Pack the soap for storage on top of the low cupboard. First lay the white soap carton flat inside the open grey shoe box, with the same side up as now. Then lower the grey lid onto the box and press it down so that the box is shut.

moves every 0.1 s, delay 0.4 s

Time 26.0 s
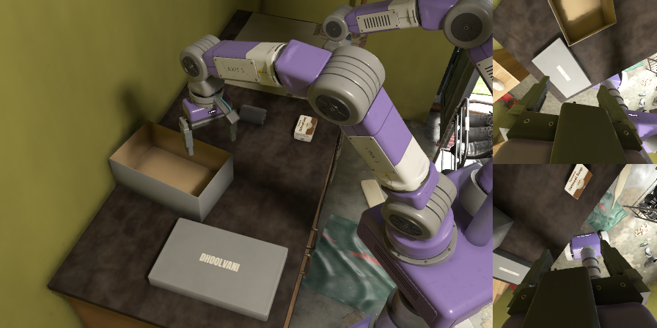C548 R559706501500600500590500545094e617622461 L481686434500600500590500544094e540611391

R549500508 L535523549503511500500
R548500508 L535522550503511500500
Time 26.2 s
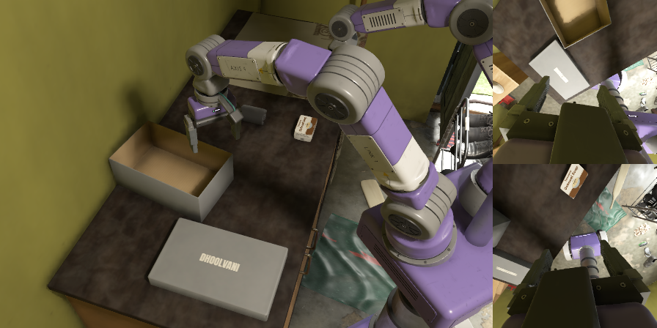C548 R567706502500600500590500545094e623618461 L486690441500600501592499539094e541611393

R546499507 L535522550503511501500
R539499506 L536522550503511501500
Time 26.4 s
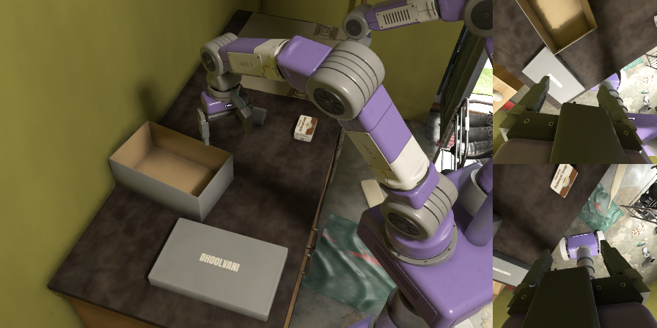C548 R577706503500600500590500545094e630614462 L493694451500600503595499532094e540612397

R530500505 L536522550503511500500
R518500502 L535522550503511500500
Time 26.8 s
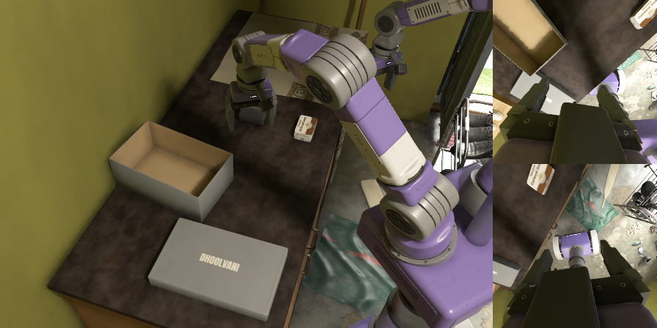C548 R594706506500600500590500545094e640610462 L507703470500600506598499518094e540614405

L535522550503511500500
R500500500 L535522550503511500500
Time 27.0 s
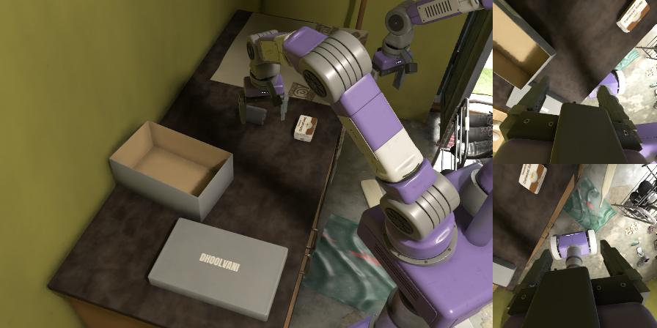C548 R600706507500600500590500545094e645608462 L516708484501600508600498508094e539618415

L535522550503511500500
L535522550503511500500
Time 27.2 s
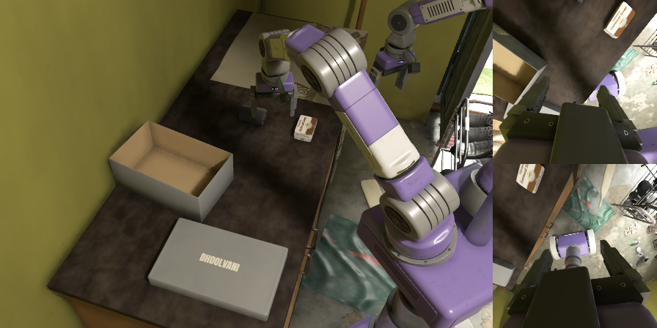C548 R601706507500600500590500545094e646608462 L524713494502599510600498500094e540622423

L535523550503511501500
L534525547503510501500
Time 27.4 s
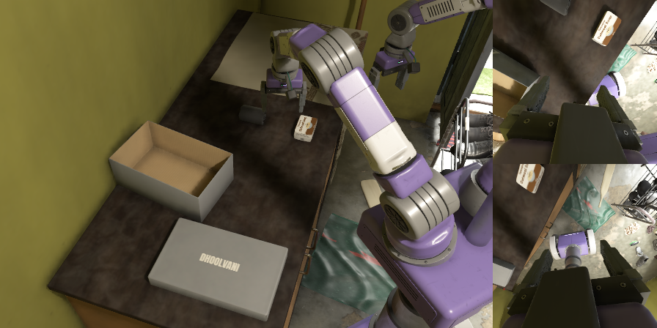C548 R601706507500600500590500545094e645608462 L530717503502599511600498493094e541625427

L531528543503510500500
L522535532502508500500
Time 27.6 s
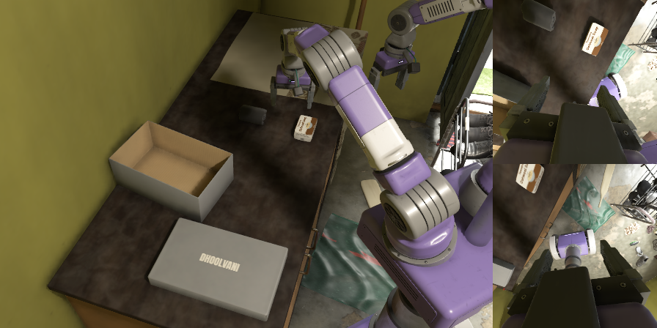C548 R601706507500600500590500545094e645608462 L539723516504599513599498483094e545634440

L512544519
L504544508
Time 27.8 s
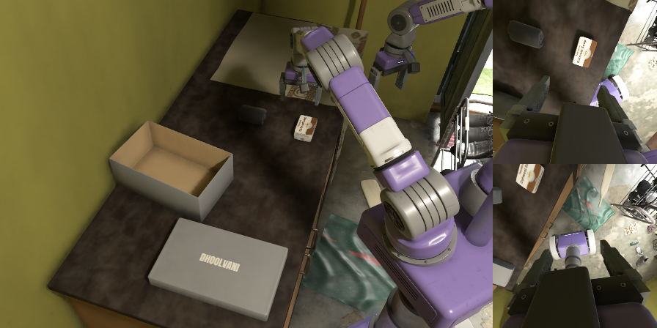C548 R601706507500600500590500545094e645608462 L545727524504599514597499477094e547638444

L500536502
L498521500
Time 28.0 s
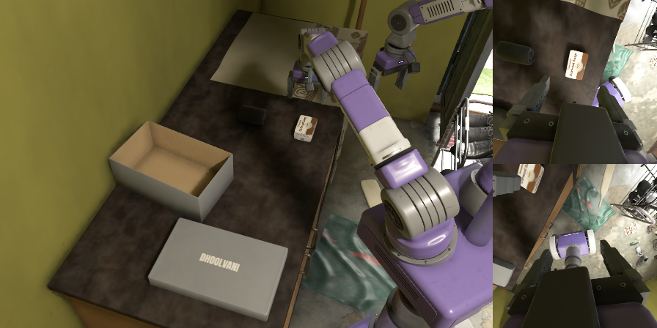C548 R601706507500600500590500545094e645608462 L551733532506599515595499470094e551646452

L498509499501500500500
hold
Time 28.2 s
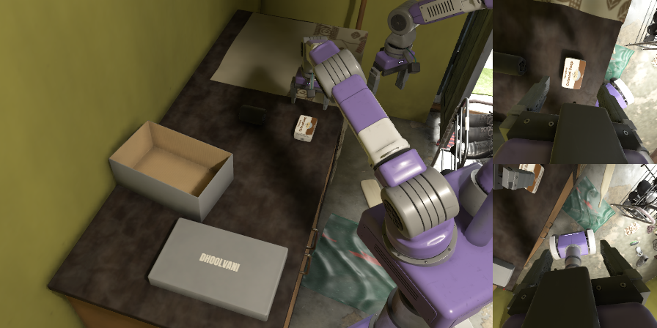C548 R601706507500600500590500545094e645608462 L553743536506599515595499469094e553655457

hold
L500502501
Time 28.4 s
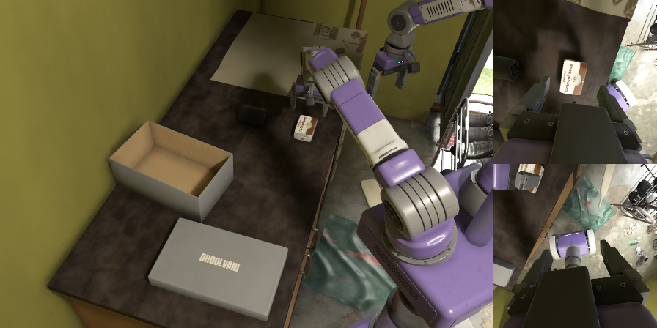C548 R601706507500600500590500545094e645608462 L553750536506599516595500469094e554661458

L500514501
L500527500
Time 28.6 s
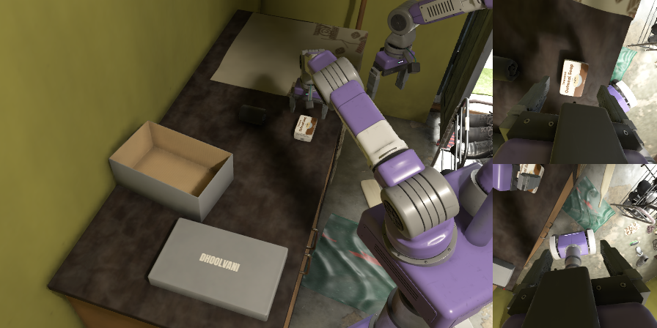C548 R601706507500600500590500545094e645608462 L553751536506599516595500469094e554661458

L499532500
L499530501
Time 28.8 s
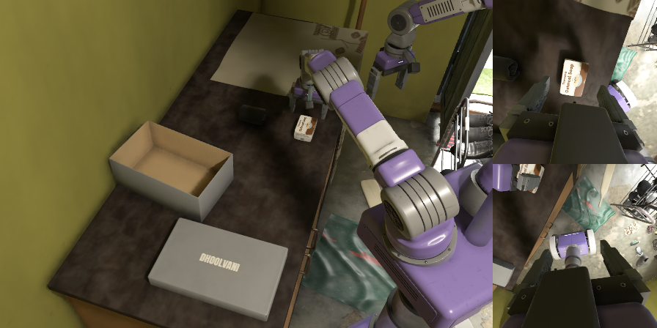C548 R601706507500600500590500545094e645608462 L553751536506598516595500469094e553661458

L500528500
L500524500
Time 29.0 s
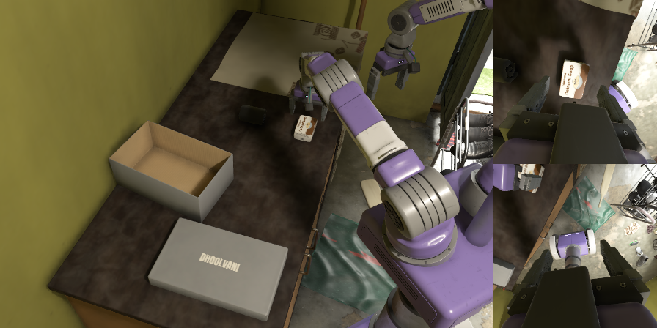C548 R601706507500600500590500545094e645608462 L553755536506598516595500469094e554663459

L500514500
hold
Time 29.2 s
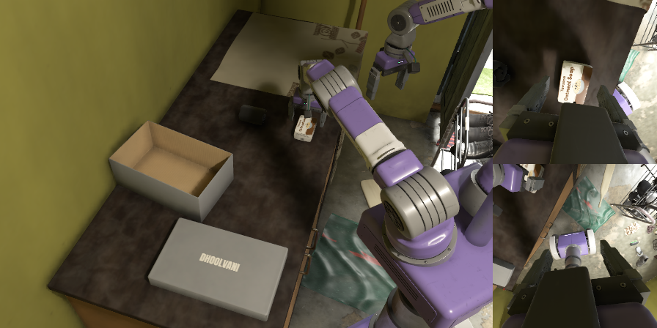C548 R601706507500600500590500545094e645608462 L553762536506599516595500469094e554668460

hold
hold
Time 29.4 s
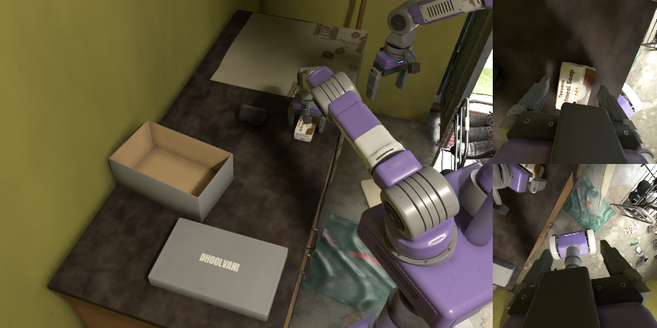C548 R601706507500600500590500545094e645608462 L553768536506598516595500469094e555673460

L500500500500500500494
hold
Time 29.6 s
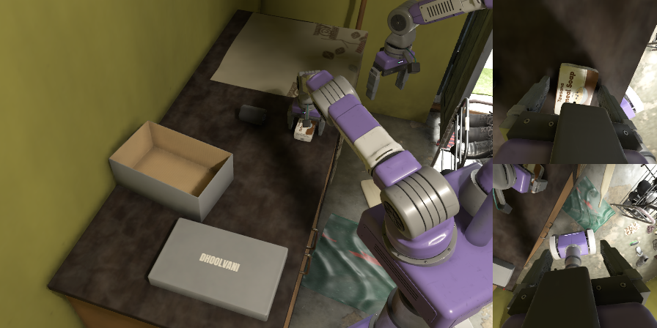C548 R601706507500600500590500545094e645608462 L553770536506598516595500469094e555676461

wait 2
L500500500500500500494
hold
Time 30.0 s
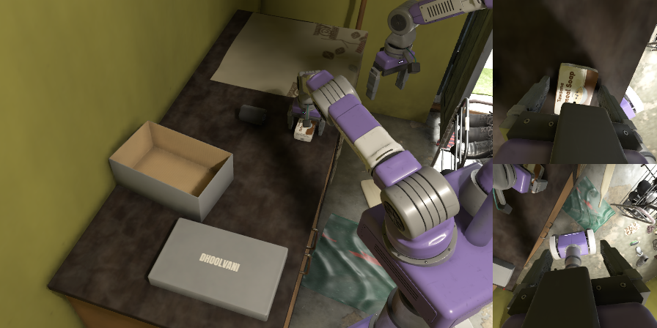C548 R601706507500600500590500545094e645608462 L553770536506598516595500469094e555676461

L500500500500500500494
hold
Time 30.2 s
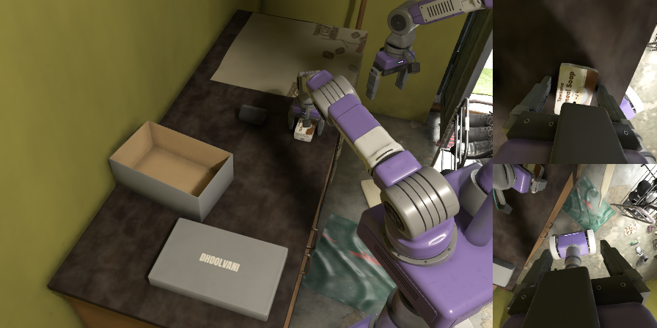C548 R601706507500600500590500545094e645608462 L553770536506598516595500469088e555676461

L500500500500500500494
hold
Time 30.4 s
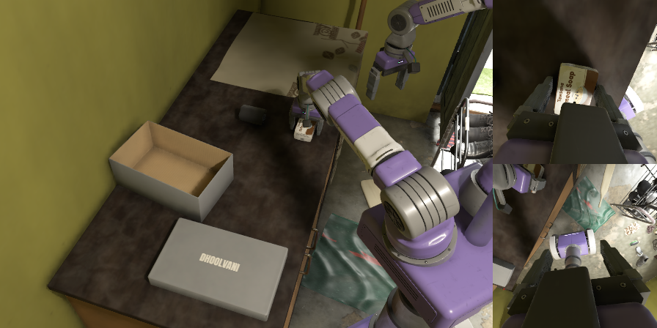C548 R601706507500600500590500545094e645608462 L553770536506598516595500469082e555676461

L500500500500500500494
hold
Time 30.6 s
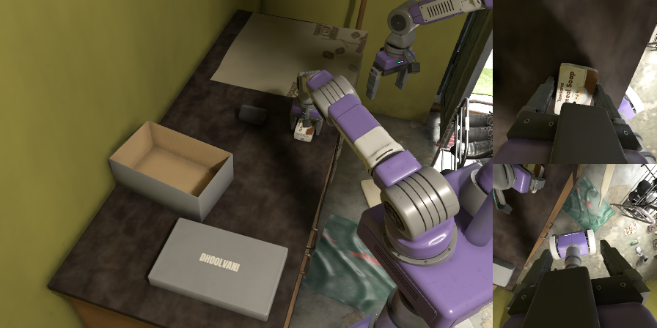C548 R601706507500600500590500545094e645608462 L553770536506598516595500469076e555676461

L500500500500500500494
hold
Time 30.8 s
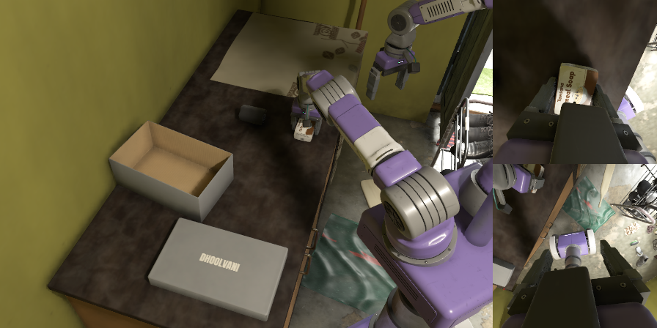C548 R601706507500600500590500545094e645608462 L553770536506598516595500469070e555676461

hold
hold
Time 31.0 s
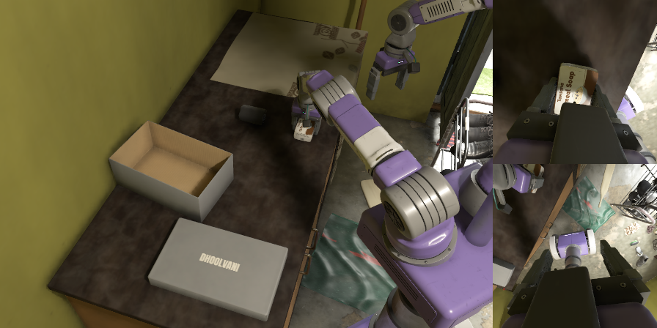C548 R601706507500600500590500545094e645608462 L553770536506598516595500469066e555676461

L500487500500500500504
L500473500
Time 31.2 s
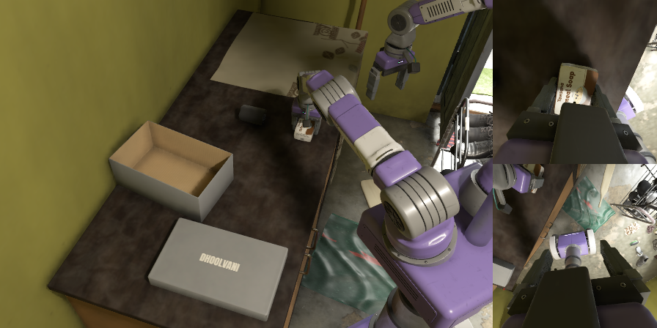C548 R601706507500600500590500545094e645608462 L553770536506598516595500469065e555676461

L500461501
L500458500
L500463500
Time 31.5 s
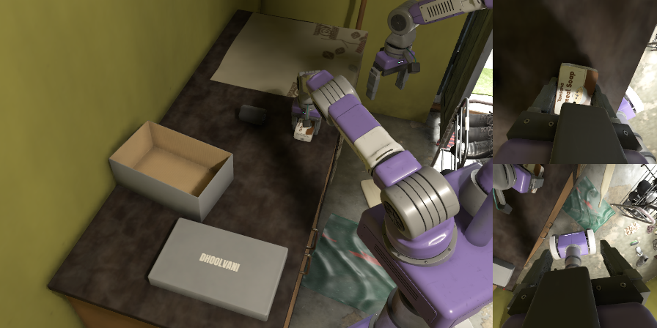C548 R601706507500600500590500545094e645608462 L553770536506599516595500469065e555676461

L500474500
L501487500
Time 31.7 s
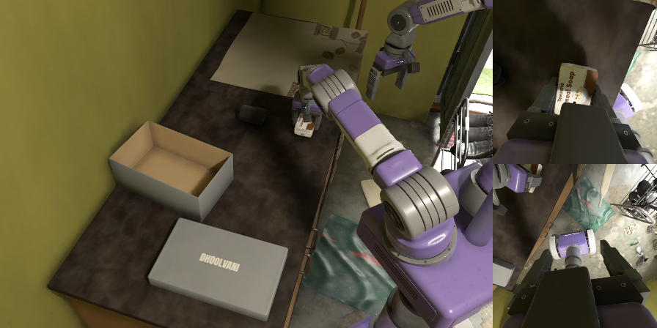C548 R601706507500600500590500545094e645608462 L553760536505598517595500469065e554668460

L500495500
hold
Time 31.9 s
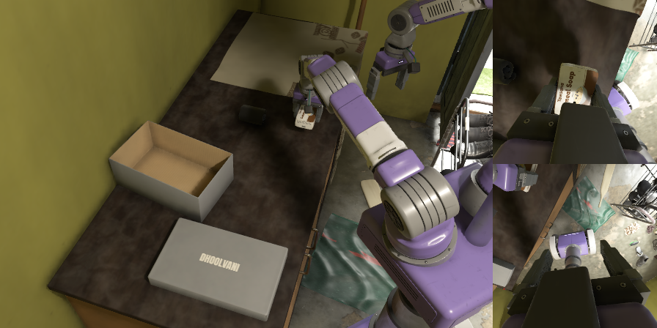C548 R601706507500600500590500545094e645608462 L553753536505598517595500469065e554664459

hold
L500486500
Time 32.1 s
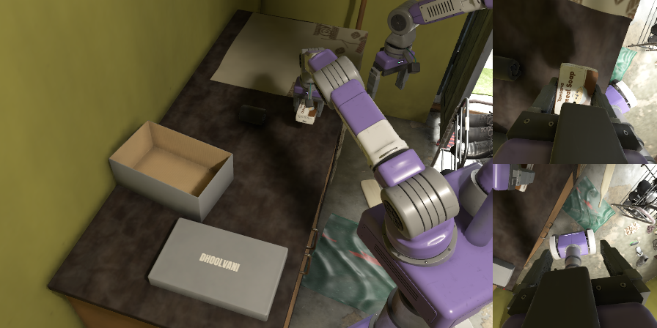C548 R601706507500600500590500545094e645608462 L553749536505598517595500469065e554660458

L499471499
L494462495500498500500e493476489
L486465488500494500500
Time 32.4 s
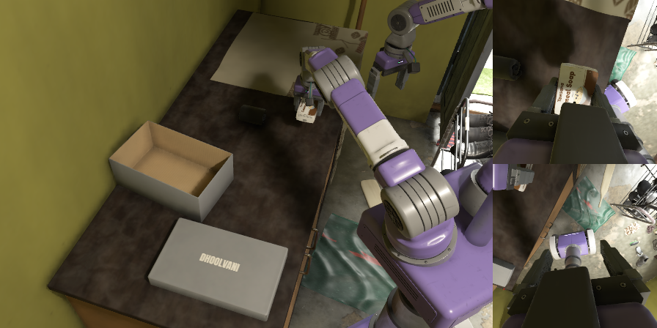C548 R601706507500600500590500545094e645608462 L553748536506598516595500469065e554660458

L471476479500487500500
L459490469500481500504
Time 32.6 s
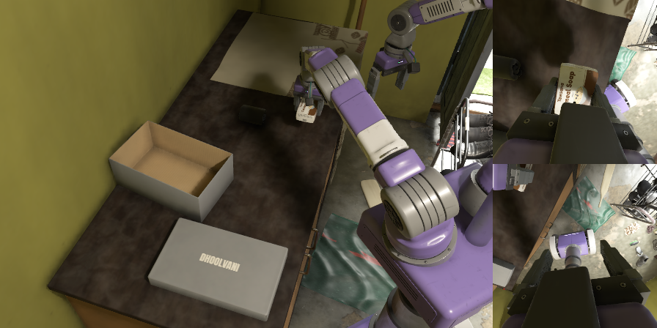C548 R601706507500600500590500545094e645608462 L553745536506598517595500469065e554656457

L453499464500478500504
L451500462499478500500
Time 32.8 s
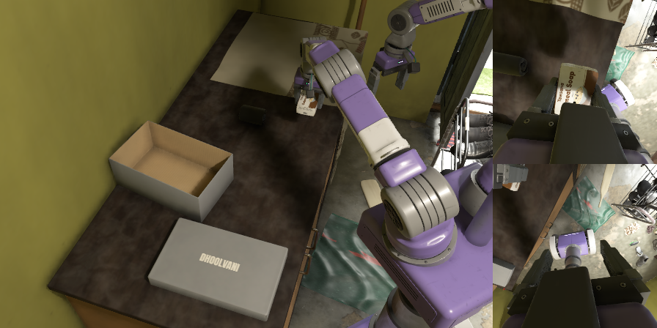C548 R601706507500600500590500545094e645608462 L551737534505598517596500471065e551650454

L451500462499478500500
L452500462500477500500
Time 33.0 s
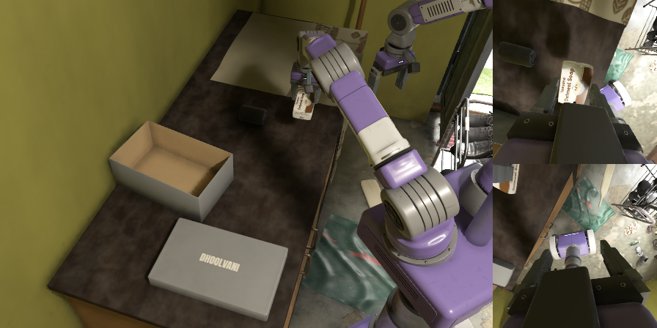C548 R601706507500600500590500545094e645608462 L546733531504598517598500478059e549647451

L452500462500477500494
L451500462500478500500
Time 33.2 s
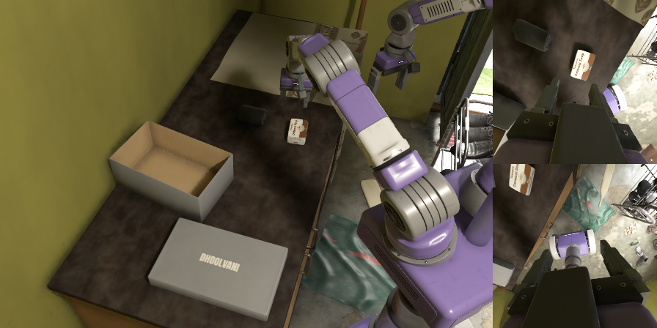C548 R601706507500600500590500545094e645608462 L536732523501598518600500495059e545642446

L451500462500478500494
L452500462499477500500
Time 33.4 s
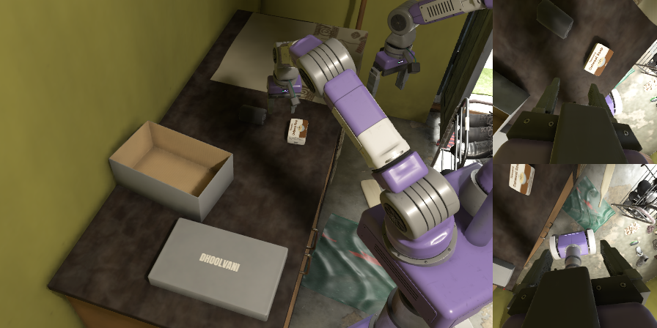C548 R601706507500600500590500545094e645608462 L526732515498598517599500511053e541638441

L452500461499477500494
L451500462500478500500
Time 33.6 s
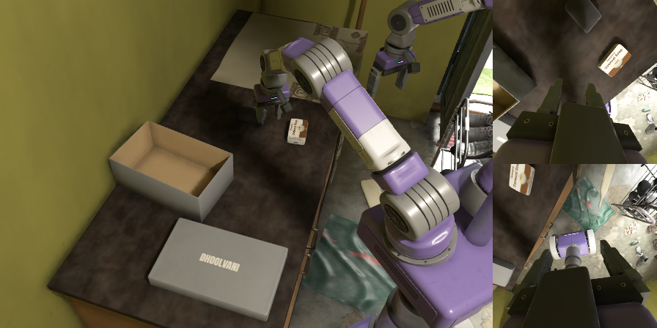C548 R601706507500600500590500545094e645608462 L516732507495598517596500528047e538636436

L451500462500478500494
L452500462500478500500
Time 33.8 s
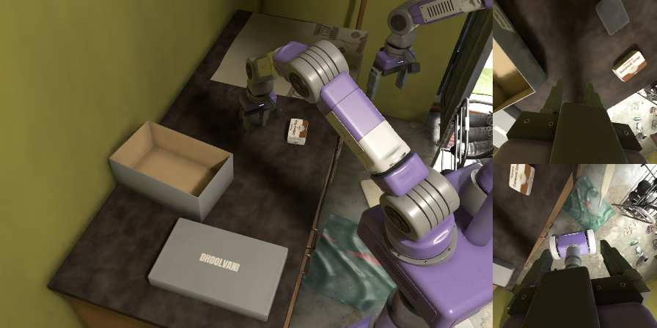C548 R601706507500600500590500545094e645608462 L502732497492598516588500547041e534634430

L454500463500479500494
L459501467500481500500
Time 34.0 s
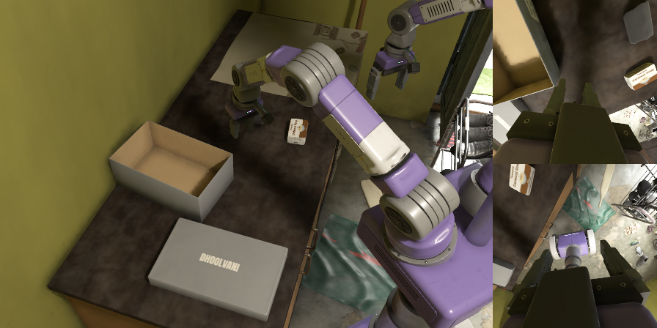C548 R601706507500600500590500545094e645608462 L495732490490599514581500558035e533634428

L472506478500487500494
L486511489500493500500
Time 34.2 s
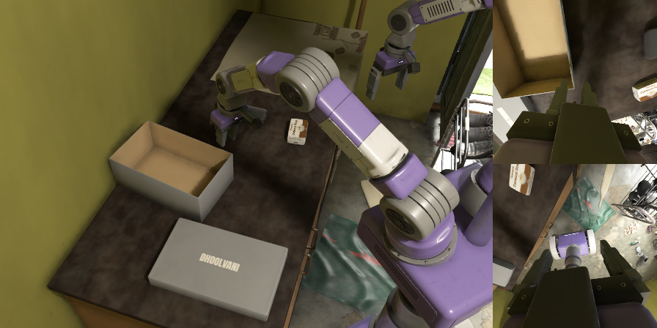C548 R601706507500600500590500545094e645608462 L484732482488599512571500571029e530634425

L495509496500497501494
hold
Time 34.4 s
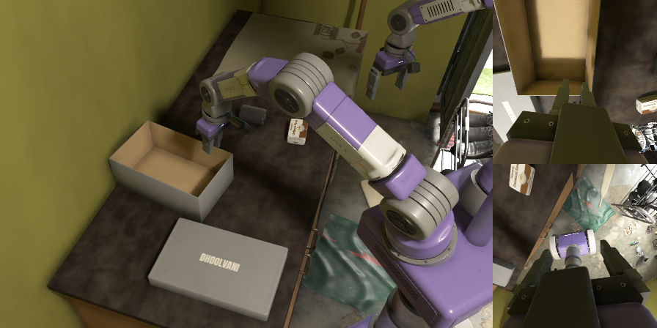C548 R601706507500600500590500545094e646608462 L472732472486599510555500583023e526637421

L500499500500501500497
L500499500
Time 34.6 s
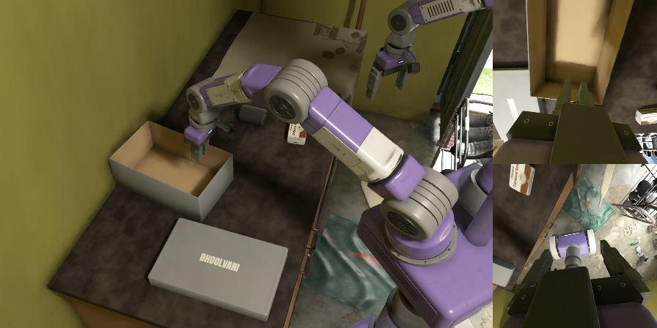C548 R601706507500600500590500545094e646608462 L467733469485599509549499587017e525638421

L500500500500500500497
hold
